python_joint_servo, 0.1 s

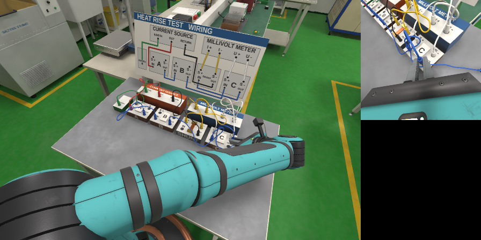R joints 53 -4 118 47 78 68, 496 -307 900, 52 51 -69, 70 -72 0, 12. Camera 67 -167 1484, 64 13 -76, 21 -98 2
arm.servo_j([0.920, -0.066, 2.054, 0.824, 1.370, 1.188])
arm.gripper.move(0.012)

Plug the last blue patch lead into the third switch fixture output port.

arm.servo_j([0.914, -0.061, 2.089, 0.837, 1.318, 1.182])
arm.gripper.move(0.000)
